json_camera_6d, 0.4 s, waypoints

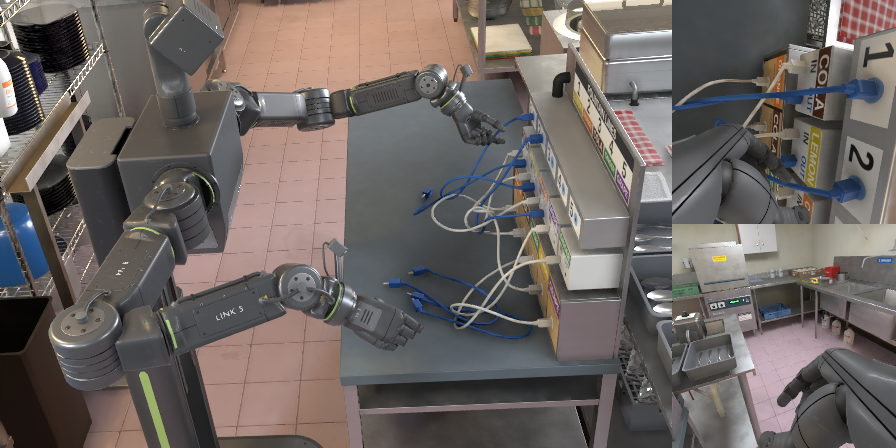R 111 155 1229, 53 26 81, 74 31 -59, 15, tips 12 20 105, 13 59 106, 5 36 62, -8 33 55, -18 32 50. L 377 -204 1807, 78 41 -47, -14 -61 -78, 14, tips 13 -20 104, 13 -58 105, 6 -37 59, -8 -35 50, -18 -33 46. Base. Camera 1178, -9 -83 -55
{"right": {"position": [0.111, 0.155, 1.229], "rotation": [0.407, -0.913, 0.026, 0.743, 0.315, -0.590], "gripper": 0.015, "thumb": [0.012, 0.020, 0.105], "index": [0.013, 0.059, 0.106], "middle": [0.005, 0.036, 0.062], "ring": [-0.008, 0.033, 0.055], "little": [-0.018, 0.032, 0.050]}, "left": {"position": [0.377, -0.204, 1.807], "rotation": [0.606, -0.673, 0.424, -0.139, -0.615, -0.777], "gripper": 0.014, "thumb": [0.013, -0.020, 0.104], "index": [0.013, -0.058, 0.105], "middle": [0.006, -0.037, 0.059], "ring": [-0.008, -0.035, 0.050], "little": [-0.018, -0.033, 0.046]}, "base": [0.000, 0.000, 0.000]}

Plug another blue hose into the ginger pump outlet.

{"right": {"position": [0.111, 0.155, 1.229], "rotation": [0.408, -0.913, 0.026, 0.743, 0.315, -0.591], "gripper": 0.015, "thumb": [0.012, 0.020, 0.105], "index": [0.013, 0.058, 0.105], "middle": [0.005, 0.036, 0.062], "ring": [-0.008, 0.033, 0.055], "little": [-0.017, 0.032, 0.050]}, "left": {"position": [0.327, -0.210, 1.812], "rotation": [0.661, -0.740, 0.129, -0.275, -0.398, -0.875], "gripper": 0.014, "thumb": [0.013, -0.020, 0.104], "index": [0.013, -0.058, 0.105], "middle": [0.006, -0.036, 0.061], "ring": [-0.008, -0.034, 0.055], "little": [-0.018, -0.033, 0.049]}, "base": [0.000, 0.000, 0.000]}
